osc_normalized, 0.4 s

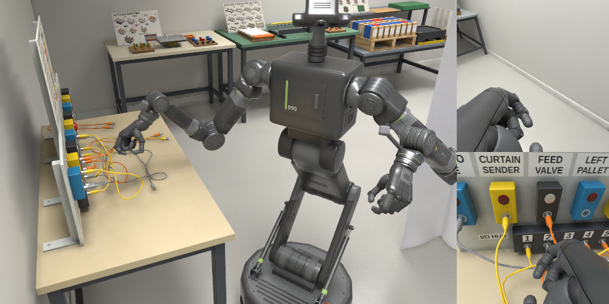R 480 -471 181, 40 34 -85, 55 -83 -8, 12, tips 17 27 106, 18 66 107, 6 43 74, -10 41 66, -22 39 59. L 366 355 235, 29 -48 -83, -86 -50 -1, 11, tips 17 -28 107, 17 -66 108, 7 -43 74, -10 -41 66, -21 -40 59. Base. Camera 1275 562 880, -70 -52 -48, -59 81 -2

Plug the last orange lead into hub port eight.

[-0.246, 0.055, -0.059, -0.016, -0.035, 0.724, 0.73, 0.000, 0.000, 0.000, 0.000, 0.000, 0.000, 0.000, 0.000, 0.000, 0.000, 0.000, 0.000, 0.000, 0.000, 0.000, -0.002, -0.001, 0.001, 0.000, 0.000, 0.000, 0.76, 0.000, 0.000, 0.000, 0.000, 0.000, 0.000, 0.000, 0.000, 0.000, 0.000, 0.000, 0.000, 0.000, 0.000, 0.000, 0.000, 0.000, 0.000]
